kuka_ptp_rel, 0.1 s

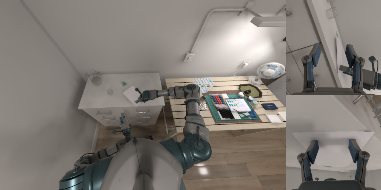R joints 81 37 -109 102 -125 48 49, 527 -105 855, 38 23 -89, -52 85 0, 66. L joints 14 28 -78 116 -68 -87 -24, 387 88 886, 99 13 -8, 12 -38 92, 55. Torso joints 411. Base. Head -15 58. Camera 62 -18 1700, 51 -14 -85, -26 -97 0

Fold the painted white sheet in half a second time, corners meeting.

R: PTP_REL {A1 1.54, A2 0.16, A3 -1.91, A4 -0.44, A5 2.69, A6 -2.49, A7 -4.74}
R: GRIP(66.2)
L: PTP_REL {A1 -0.30, A2 0.33, A3 0.27, A4 -0.01, A5 -0.11, A6 0.30, A7 2.24}
